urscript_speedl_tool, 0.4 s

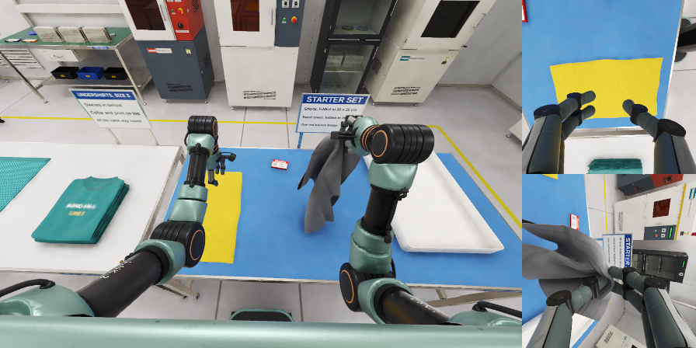R 247 371 446, 2 57 82, 1 -82 57, 0, tips 0 -10 143, 12 6 144, -12 6 144. L -166 597 458, 0 100 0, -14 0 -99, 38, tips 0 28 146, 12 -27 146, -12 -27 146. Base. Head 1 51. Camera 898, 0 78 62, 100 0 0

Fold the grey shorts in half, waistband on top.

speedl(in_tool([0.023, 0.005, 0.003, 0.02, 0.09, 0.09]), a=5) # right
rq_move(255) # right
set_thumb([0.000, 0.000, 0.000]) # right
set_index([0.000, 0.000, 0.000]) # right
set_middle([0.000, 0.000, 0.000]) # right
speedl(in_tool([0.018, -0.005, 0.029, 0.14, 0.22, -0.06]), a=5) # left
rq_move(167) # left
set_thumb([0.000, 0.007, -0.001]) # left
set_index([0.000, -0.007, 0.000]) # left
set_middle([0.000, -0.003, 0.001]) # left
set_base([0.000, 0.000, 0.000])
set_head([0.00, 0.00])
